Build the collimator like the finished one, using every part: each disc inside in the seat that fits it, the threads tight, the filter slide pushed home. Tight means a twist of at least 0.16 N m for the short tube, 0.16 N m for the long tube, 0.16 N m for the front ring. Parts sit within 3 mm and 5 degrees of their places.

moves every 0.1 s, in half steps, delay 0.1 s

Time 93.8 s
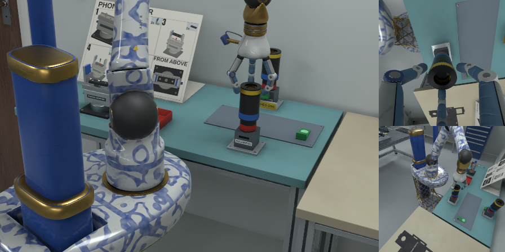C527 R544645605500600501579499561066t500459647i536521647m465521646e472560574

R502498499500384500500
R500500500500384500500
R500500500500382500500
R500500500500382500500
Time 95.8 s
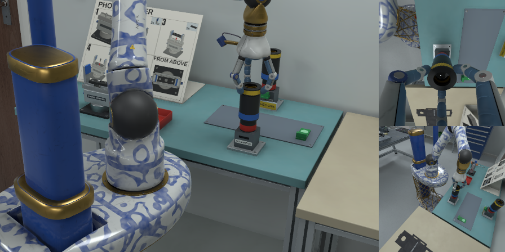C527 R544645605500600501592500539052t500467646i530516646m470517646e466569589

R499498498500618500500
R501498497500618500500
R499498498500618500500i484495495e494554555
R499498498498618501500
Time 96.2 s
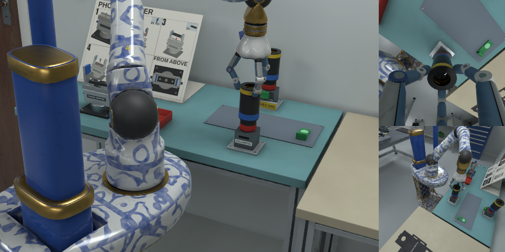C527 R544645605500600501593500463052t500467646i530516646m470517646e464576598

R499498498498618501500
R499498498500618500500
R499498498500618500500e506556541
R499498498500616500500
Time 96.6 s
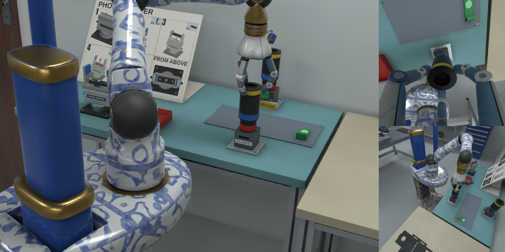C527 R545645605500600501529501404052t500467646i530517647m470517646e464588609

R499498498498618501500
R496498498498612501500t500505499i491497498m508495498e504518511
R497498499500598500500t500501500i499500500m501500500e500500500
R497498499500556500500t500499500i501500500m499501500e493476485
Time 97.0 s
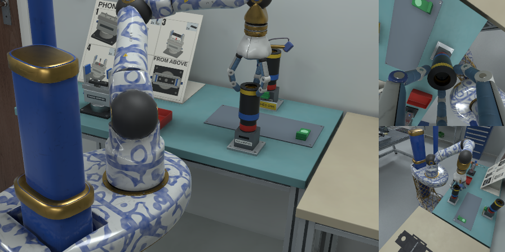C527 R545645605500600501445501417052t500467646i530517647m470517646e465597614

R497500499500486500500t500499500i501501500m498501500
R499500498500426500500t500498500i501502500m498501500
R500498500500396500500t500498500i501502500m497501500
R500498500500384500500t500495500i504503500m496502500
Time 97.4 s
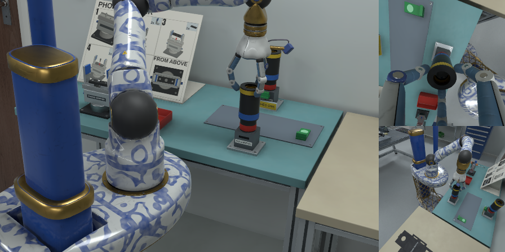C527 R544645605500600501446501416057t500464647i532518647m468518647e464590610

R499500498500380500500m497502500
R500500500500382500500e501450455
R500498500500382500500
R500498500500382500500
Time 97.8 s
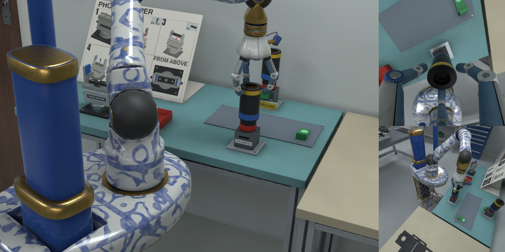C527 R544645605500600501541501409065t500459647i535520647m465520647e464575597

R499500498500382500500
R502500499500382500500
R501498502500382500500e517468450
R500498500500382500500
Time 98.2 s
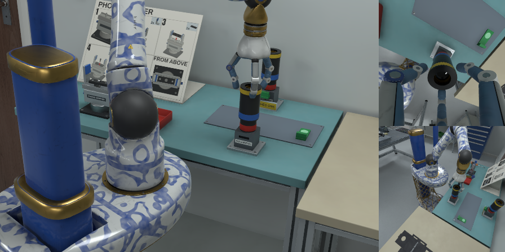C527 R544645605500600501597500476066t500459647i536520647m465520647e467566585

R500500500500382500500
R502500499501384502500
R500500500501384502500
R500498500500382500500
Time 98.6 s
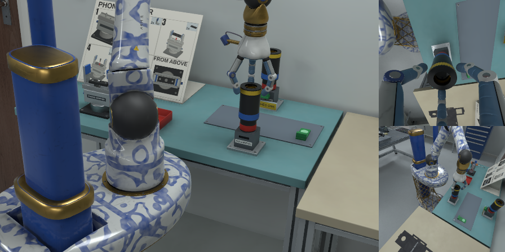C527 R544645605500600501586499551066t500459647i536520647m465520647e471561576

R500498500500382500500
R500500500500382500500
R500500500498382501500
R500500500498382501500
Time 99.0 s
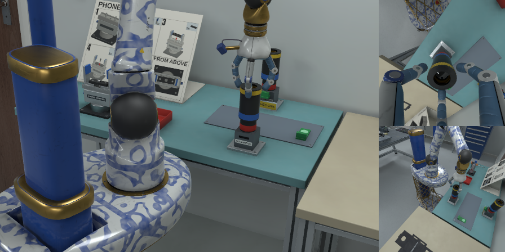C527 R544645605500600501513499599066t500459647i536520647m465520647e476558568

R500500500501384502500
R500500500501390502500t500505500i495497500m504498500
R500500500500402500500
R500500500500428500500t500506500i495497500m504498500e496500505
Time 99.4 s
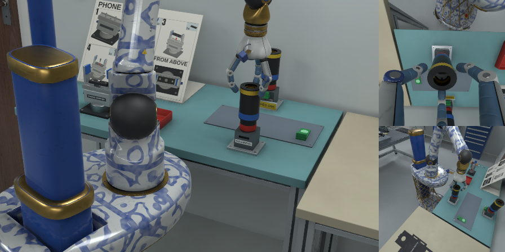C527 R544645605500600501426499567062t500461647i534519647m466520647e478557564

R500498500500464500500t500506500i495497500m504497500
Rt500506500i495497500m504497500
R500500500t500501500i499500500m504497500
Rt500504499i494497498m504498499
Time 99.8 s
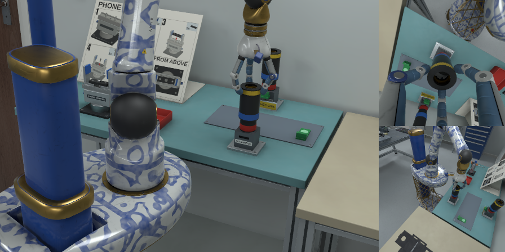C527 R544645605500600501412500547054t500465647i530518648m469518647e478557565

R500500500500520500500t500509497i488493496m510494497
R500500500500562500500t500515495i483489493m516491494
R500500500500596500500t500515495i482489493m517490494
R500500500500606500500e485506521
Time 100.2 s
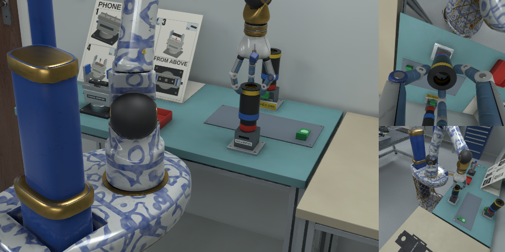C527 R544645605500600501431499572052t500466647i530517647m471517646e476558568

R500498500499606498500
R499498498499606498500
R500500500500606500500
R500498500500606500500
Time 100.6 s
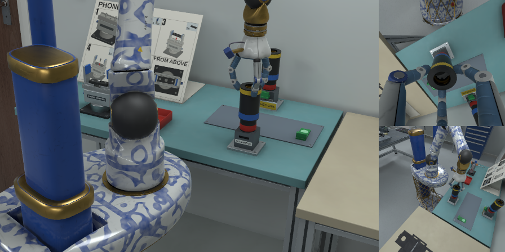C527 R544645605500600501494499600052t500466647i530517647m471517646e473560573

R500498500500606500500
R500498500500606500500
R500498500499606498500
R500498500499606498500
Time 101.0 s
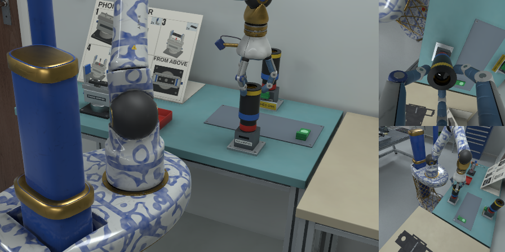C527 R544645605500600501575500566052t500466647i530517647m471517646e467567586

R499498498500606500500
R500500500500606500500
R500498500500606500500
R499498498500606500500
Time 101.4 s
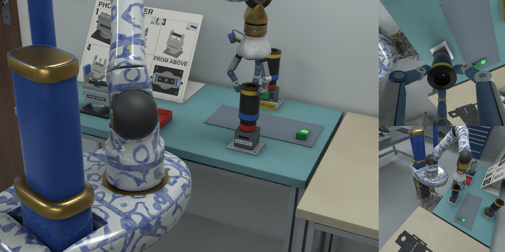C527 R544645605500600501600500501052t500466647i530517647m471517647e464573595

R500500500500606500500
R500498500500606500500
R500498500500596500500e500546539
R500498500500576500500m515489493
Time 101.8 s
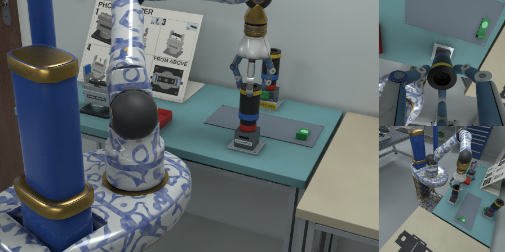C527 R544645605500600501563501423052t500466647i530517647m471517647e463585606

R500498500500560500500
R499498498500554500500
R499498498498554501500
R500498500498556501500e505528520
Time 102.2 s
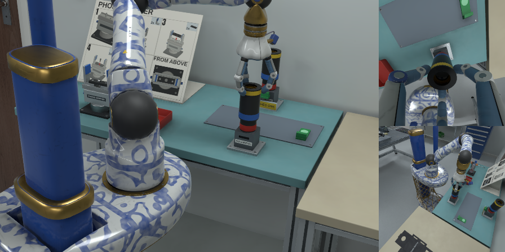C527 R544645605500600501522501402052t500466647i530516647m472518646e464591610

R500498500500556500500
R498498501500556500500i480494493m513485494
R497498499500548500500i479496493m512483494
R500500500500488500500
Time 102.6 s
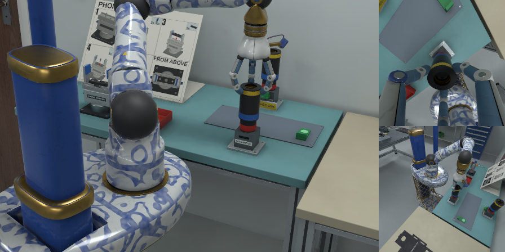C527 R545645605500600501481501402052t500467646i531512647m473521646e465596614

R500500500i478498494m511482494
hold
Ri483494494
hold
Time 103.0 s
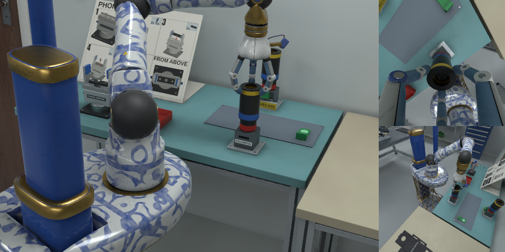C527 R545645605500600501490501401051t500466646i528516646m469517646e465593612

Rt500510497i488495496m511490496
R497496499t500503499i496499499m503497499
R497492499t500499500i500501500m499500500
R498480501t500499500i501501500m499501500e502498499
R499464503500494500500t500498500i501501500m498501500e504490495
R507444503500480500500t500498500i501501500m498501500e511474484
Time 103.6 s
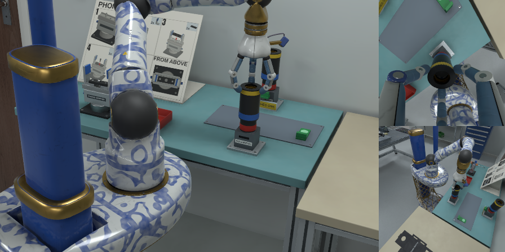C527 R545643605500600501490501401055t500465647i530518647m468518647e465593612

R519434505500462500500t500504500i497498500m503498500
R533448508502438499500t500510500i492495500m509495500
R542470512502418499500t500512500i490494500m510494500
R546488514502406499500t500511500i490494500m510494500e538464470
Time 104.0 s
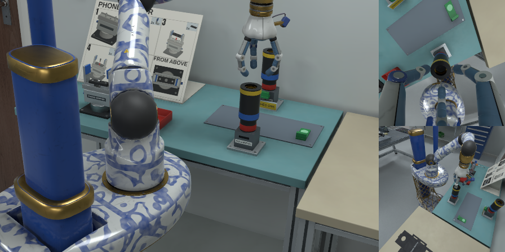C527 R550631606501600501527501404046t500470647i526515647m472516647e471583605

R549498515502400496500t500505500i495497500m505498500e540472473
R550500514502400496500t500504500i497498500m505498500e542474472
R550500514502400496500t500502499i497498499m502499499e544478473
R549500515502400496500t500506498i492495497m507496497
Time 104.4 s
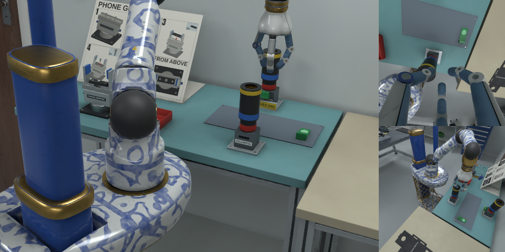C527 R559630609501600502580500440030t500477647i519511647m479512647e478579601

R550502517501400495500t500501499i498499499m502499499
R549500515501400495500t500505499i494497498m506496498
R549500515501400495500t500498502i504502502m499501502
R550500514501398495500t500498501
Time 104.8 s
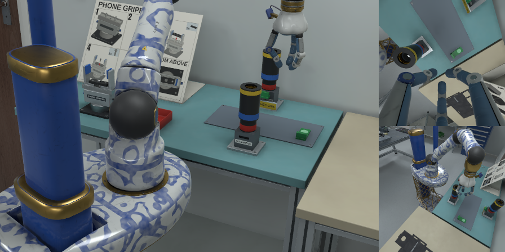C527 R571630613503600504598497521019t500482645i514508645m484509645e492576595

R549502515501400495500
R546502514500408493500i502501500
R539500511500420493500m499500500
R528500508501440495500
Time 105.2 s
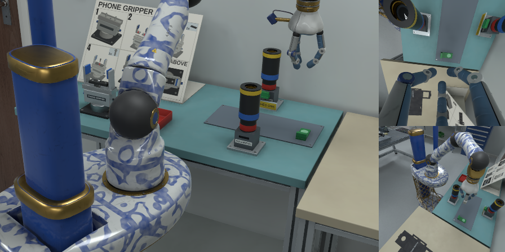C527 R581630616504600506559493580025t500479646i518510647m482511647e502578592

R518500506501464497500
R507498503502484499500
hold
hold
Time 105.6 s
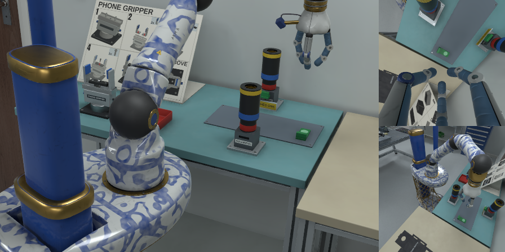C527 R585630618504600507538492592026t500479646i518510646m482511647e505579591

R500500500
hold
R500508500e500506500
R500518500e500518500
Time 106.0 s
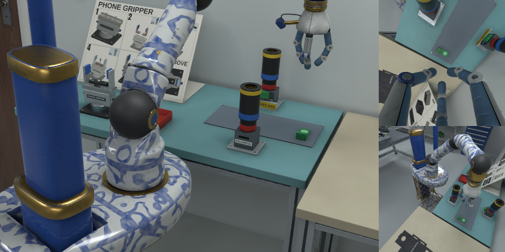C527 R585630618504600508539491592026t500479646i518510646m482511647e505579591

R500530500e500532500
R500540500e498538501
R500548500e497540502
R500548500e498540501
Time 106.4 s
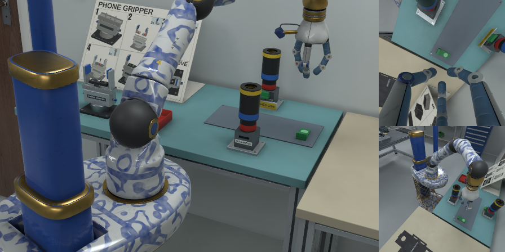C527 R585639618504600508539491592026t500479646i518510646m482511647e505587592

R499542498e498540501
R499538498e498540501
R500536500e500540500
R500538500e502540499
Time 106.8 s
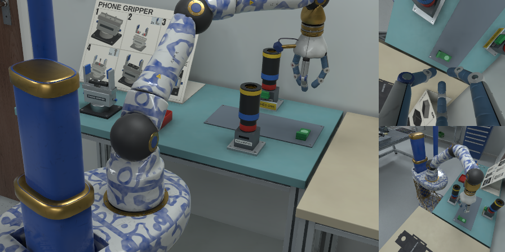C527 R585648618504600508539491592026t500479646i518510646m482511647e504596592

R500540500e500540500
R500538500e500540500
R500538500e500540500
R502538499e499540498
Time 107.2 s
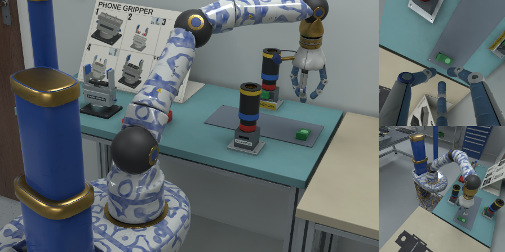C527 R585657618504600508539491592026t500479646i518510646m482511647e504604592

R500542500e500540500
R500542500e500540500
R500538500e500540500
R500536500e499540498
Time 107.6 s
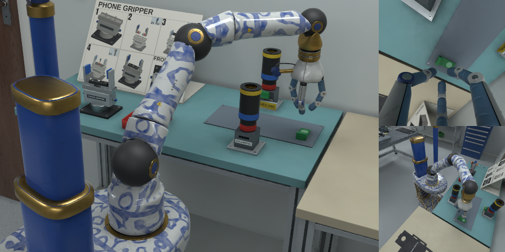C527 R585665618504600508539491592026t500479646i518510646m482511647e505611592

R500536500e499540498
R500530500e501540497
R500518500e501528497
hold
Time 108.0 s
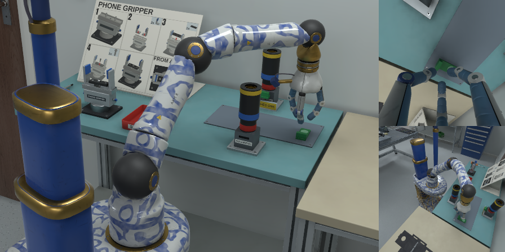C527 R585672618504600508539491592026t500479646i518510646m482511647e505621591

hold
hold
hold
hold
R503506498
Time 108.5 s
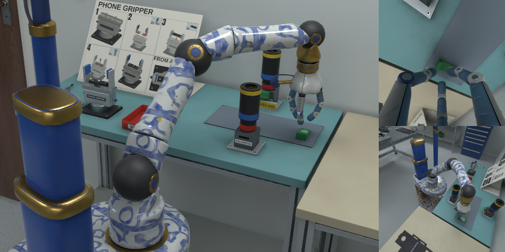C527 R585672618504600508539491592026t500479646i518510646m482511647e505621591

R505514497e499510510
R503526498e495516519
R502536499499500498500
R501540497
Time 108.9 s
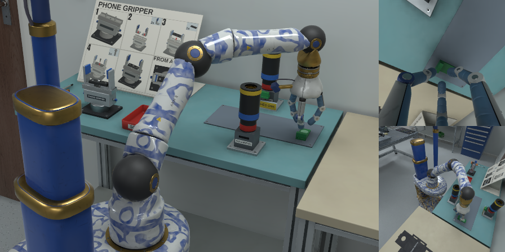C527 R586677617505600507539491592026t500479646i518510646m482511647e504624594

R499540498
R498530501
R500518500
hold
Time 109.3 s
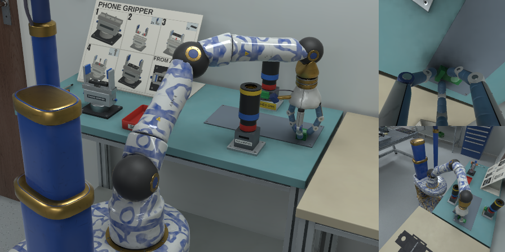C527 R585684617505600507539491592026t500479646i518510646m482511647e503625596

R500502500
Rt500502500i498499500m502499500
Rt500504500i496498500m504498500
Rt500504500
Rt500504500i496498500m504497500
